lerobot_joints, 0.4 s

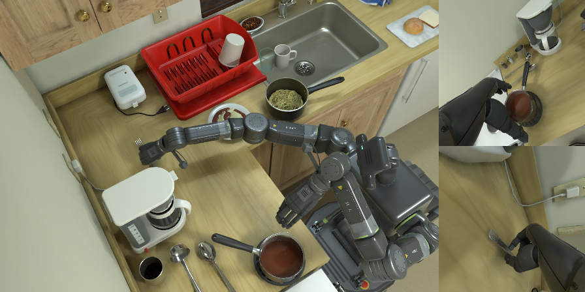R joints 114 42 -92 29 72 -54 -20, 727 -603 16, 3 -50 -86, 100 2 3, 1, tips 15 35 124, 16 59 124, 7 44 68, -10 41 61, -22 40 55. L joints 141 5 -65 81 86 -115 75, 435 -42 260, 0 1 -100, -100 0 0, 96, tips 15 12 123, 21 -106 124, 4 -106 125, -13 -107 122, -28 -104 102. Torso joints 140. Camera 840 324 1485, -22 -48 -85, -86 50 -6
{"right_j1.pos": 114.2, "right_j2.pos": 42.0, "right_j3.pos": -91.7, "right_j4.pos": 28.6, "right_j5.pos": 72.3, "right_j6.pos": -54.5, "right_j7.pos": -20.4, "right_grip.pos": 1, "right_thumb_x.pos": 15.3, "right_thumb_y.pos": 35.2, "right_thumb_z.pos": 123.7, "right_index_x.pos": 15.9, "right_index_y.pos": 58.8, "right_index_z.pos": 124.2, "right_middle_x.pos": 6.6, "right_middle_y.pos": 43.7, "right_middle_z.pos": 67.6, "right_ring_x.pos": -9.8, "right_ring_y.pos": 41.0, "right_ring_z.pos": 60.7, "right_little_x.pos": -21.7, "right_little_y.pos": 40.1, "right_little_z.pos": 54.8, "left_j1.pos": 140.8, "left_j2.pos": 5.2, "left_j3.pos": -64.5, "left_j4.pos": 80.9, "left_j5.pos": 86.0, "left_j6.pos": -115.4, "left_j7.pos": 74.8, "left_grip.pos": 100, "left_thumb_x.pos": 15.0, "left_thumb_y.pos": 12.0, "left_thumb_z.pos": 123.1, "left_index_x.pos": 21.1, "left_index_y.pos": -105.6, "left_index_z.pos": 124.2, "left_middle_x.pos": 4.0, "left_middle_y.pos": -106.2, "left_middle_z.pos": 125.3, "left_ring_x.pos": -12.6, "left_ring_y.pos": -106.9, "left_ring_z.pos": 121.5, "left_little_x.pos": -28.1, "left_little_y.pos": -104.4, "left_little_z.pos": 102.2, "t1.pos": 139.8}

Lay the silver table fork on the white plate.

{"right_j1.pos": 115.0, "right_j2.pos": 42.4, "right_j3.pos": -91.6, "right_j4.pos": 29.4, "right_j5.pos": 72.0, "right_j6.pos": -55.3, "right_j7.pos": -20.2, "right_grip.pos": 0, "right_thumb_x.pos": 15.3, "right_thumb_y.pos": 37.1, "right_thumb_z.pos": 123.8, "right_index_x.pos": 15.9, "right_index_y.pos": 57.3, "right_index_z.pos": 124.1, "right_middle_x.pos": 6.6, "right_middle_y.pos": 43.7, "right_middle_z.pos": 67.8, "right_ring_x.pos": -9.9, "right_ring_y.pos": 41.1, "right_ring_z.pos": 60.8, "right_little_x.pos": -21.4, "right_little_y.pos": 40.5, "right_little_z.pos": 54.5, "left_j1.pos": 140.8, "left_j2.pos": 5.2, "left_j3.pos": -64.5, "left_j4.pos": 80.9, "left_j5.pos": 86.0, "left_j6.pos": -115.4, "left_j7.pos": 74.8, "left_grip.pos": 100, "left_thumb_x.pos": 15.0, "left_thumb_y.pos": 12.0, "left_thumb_z.pos": 123.1, "left_index_x.pos": 21.1, "left_index_y.pos": -105.6, "left_index_z.pos": 124.2, "left_middle_x.pos": 4.0, "left_middle_y.pos": -106.2, "left_middle_z.pos": 125.3, "left_ring_x.pos": -12.6, "left_ring_y.pos": -106.9, "left_ring_z.pos": 121.5, "left_little_x.pos": -28.1, "left_little_y.pos": -104.4, "left_little_z.pos": 102.2, "t1.pos": 139.8}
